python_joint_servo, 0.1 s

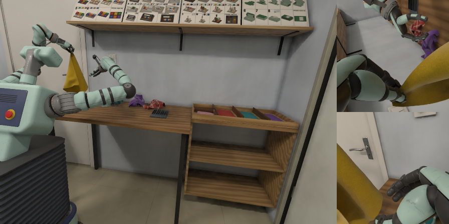R joints 100 84 -33 111 128 -67 90, 546 -120 1065, -12 81 -58, 99 15 0, 34, tips 12 16 105, 18 62 106, 3 63 105. L joints 131 37 -19 90 112 -132 15, 548 31 1213, 82 7 -57, -9 100 0, 0, tips 13 -33 106, 18 -43 106, 4 -36 104. Torso joints 56. Base. Camera -586 -853 1158, 95 13 -27, 15 -99 6
right.servo_j([1.744, 1.473, -0.574, 1.946, 2.230, -1.177, 1.570])
right.gripper.move(0.034)
right.move_thumb(0.012, 0.016, 0.105)
right.move_index(0.018, 0.062, 0.106)
right.move_middle(0.003, 0.063, 0.105)
left.servo_j([2.287, 0.654, -0.324, 1.573, 1.960, -2.299, 0.264])
left.gripper.move(0.000)
left.move_thumb(0.013, -0.033, 0.106)
left.move_index(0.018, -0.043, 0.106)
left.move_middle(0.004, -0.036, 0.104)
torso.move(0.056)
base.move(0.000, 0.000, 0.000)

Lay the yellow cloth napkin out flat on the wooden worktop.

right.servo_j([1.719, 1.472, -0.567, 1.963, 2.218, -1.141, 1.562])
left.servo_j([2.288, 0.654, -0.324, 1.573, 1.960, -2.299, 0.264])
left.move_thumb(0.015, -0.062, 0.094)
left.move_index(0.016, -0.026, 0.098)
left.move_middle(0.004, -0.032, 0.101)
